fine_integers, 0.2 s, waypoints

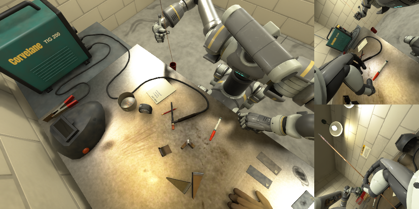R 359 -415 205, -8 94 34, 98 2 19, 0, tips 15 32 90, 16 43 91, 5 38 53, -8 35 47, -18 35 43. L 509 161 157, 17 0 -99, -5 100 0, 18, tips 14 -18 90, 14 -61 92, 5 -37 62, -8 -33 55, -18 -33 50. Camera 838 55 745, -24 -35 -90, -70 70 -9
35935,-41546,20459,-8183,-10946,-14465,0,1479,3243,9013,1608,4276,9090,547,3770,5295,-822,3526,4718,-1846,3519,4285,50898,16065,15721,-740,29703,-4,1808,1388,-1802,9039,1423,-6055,9161,548,-3686,6199,-842,-3339,5540,-1793,-3304,5012

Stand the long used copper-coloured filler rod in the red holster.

35873,-41102,14977,-8187,-10933,-14461,0,1635,4155,8476,1787,3476,8549,546,3772,5287,-831,3452,4757,-1793,3424,4373,50886,16080,15725,-738,29700,-4,1741,1401,-1841,9041,1426,-6061,9158,549,-3687,6209,-847,-3332,5542,-1788,-3313,4987
